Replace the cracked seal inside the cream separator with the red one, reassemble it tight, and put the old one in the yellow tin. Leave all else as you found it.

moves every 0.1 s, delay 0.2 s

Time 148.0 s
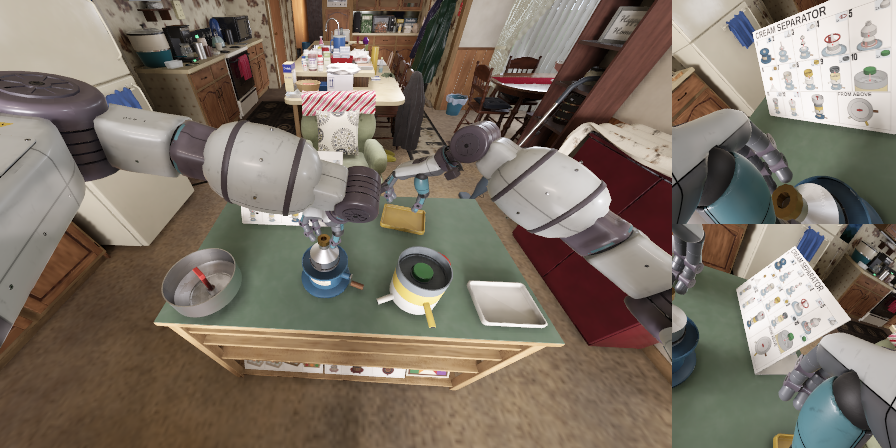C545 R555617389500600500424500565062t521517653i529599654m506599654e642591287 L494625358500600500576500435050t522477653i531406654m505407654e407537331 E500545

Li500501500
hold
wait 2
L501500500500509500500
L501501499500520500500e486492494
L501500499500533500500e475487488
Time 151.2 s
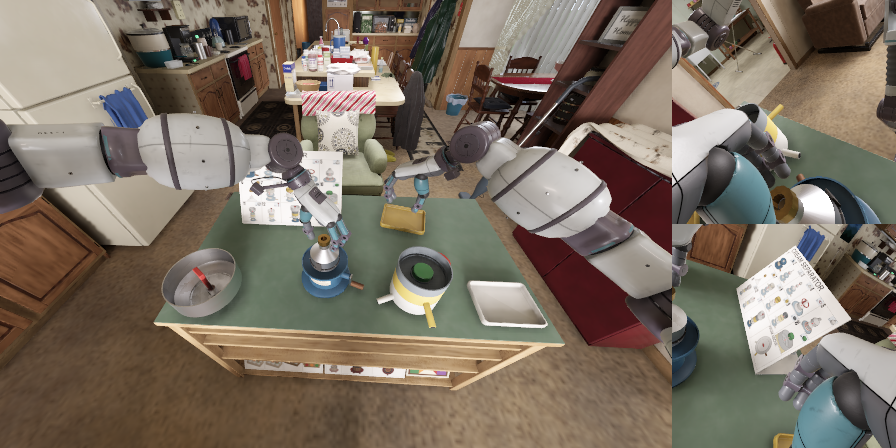C545 R555617389500600500424500565062t521517653i529599654m506599654e643590286 L493625357501600500418501557056t522481653i530404655m505404655e381542317 E500545

L501500501500548502500e546501524
L500500501500549502500e546496522
L501501501501549503500e547488520
L501501501501546503500e542486516
L501499502501537503500e533488511
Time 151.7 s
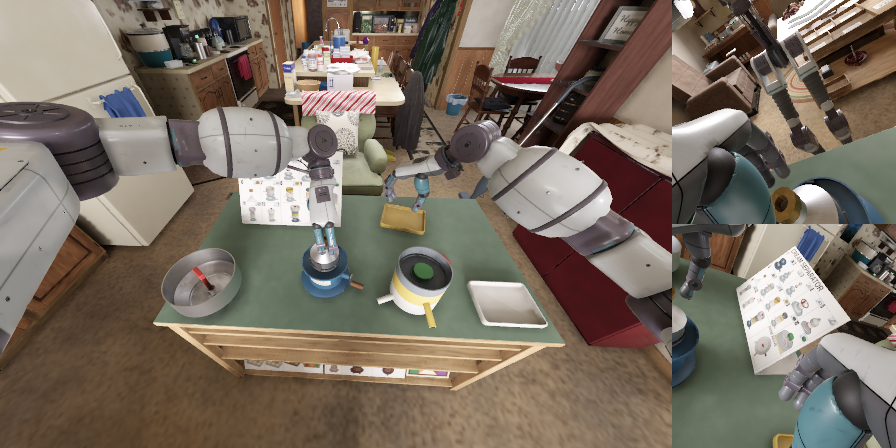C545 R555617389500600500424500565062t521517653i529599654m506599654e643590286 L493625357503600499495501600056t522481653i530404655m505404655e405543330 E500545

L499500501501526502500e522493507
L499500501501514502500
L499500501
hold
hold
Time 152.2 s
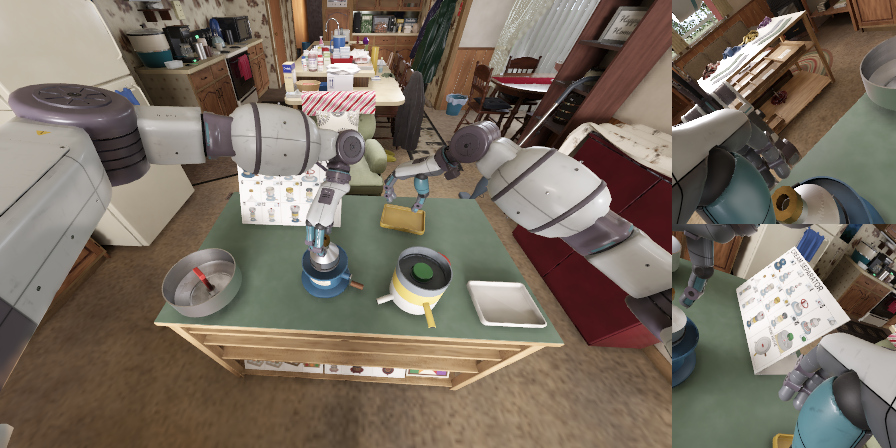C545 R555617389500600500424500565062t521517653i529599654m506599654e643590287 L494625358501600499535500594056t522481653i530404655m505404655e414540333 E500545

hold
hold
Lt500498500i500503500m500503500
Lt500495500i500505500m500505500
Li500505500m500505500
Lt500496500i500505500m500505500
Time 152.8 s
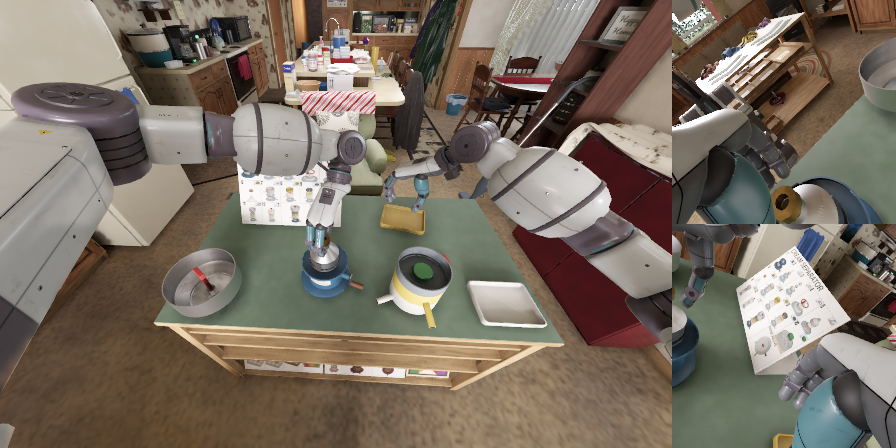C545 R555617389500600500424499565062t521517653i529599654m506599654e643590287 L493625358500600500534500594054t522480653i530405655m505405655e414540333 E500545

Lt500496500i500505500m500505500
Li500505500m500505500
Lt500496500i500505500m500505500
Lt500496500i500505500m500505500
Lt499496500i500505500m500505500
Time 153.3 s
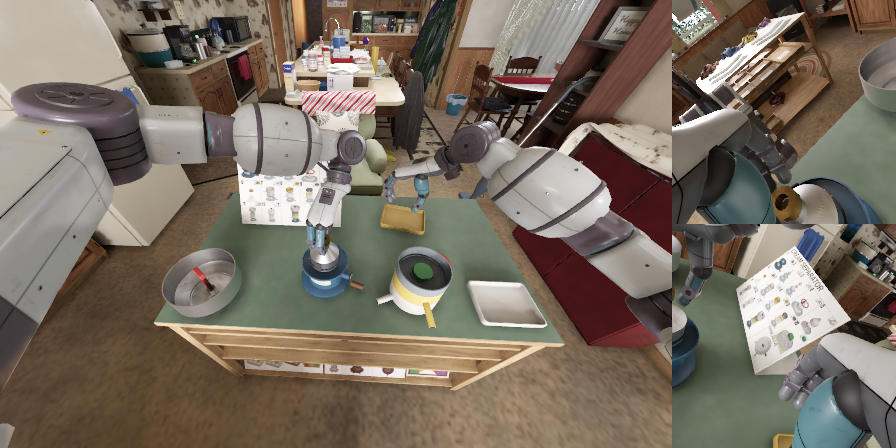C545 R555617389500600500424500565062t521517653i529599654m506599654e643590287 L493625358500600500534500594040t522474653i530413655m506413654e414540333 E500545

Lt499496500i500505500m500505500
Lt499500500i500505500m500505500
Lt500501500i500501500m500505500
Lm500505500
Lt500496499i500503499m500501499
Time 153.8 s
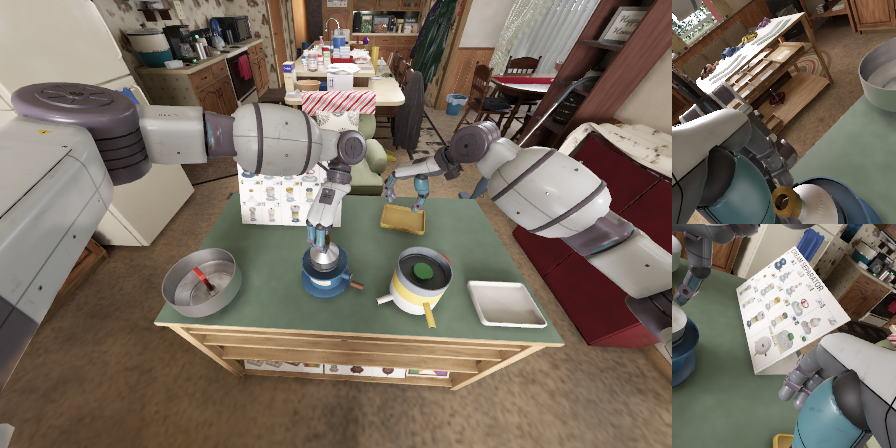C545 R555617389500600500424500565062t521517653i529599654m506599654e643590287 L493625358500600500534500594031t521471653i530419655m506421655e414540333 E500545

Lt501482496i500512497m500504498
Lt502472493i499518495m501507497
Lm501508497
Lt503473492i499518494m501509496
L500500500500497500500t503473492i499519493
L500500500500494500500t503472491m500510496
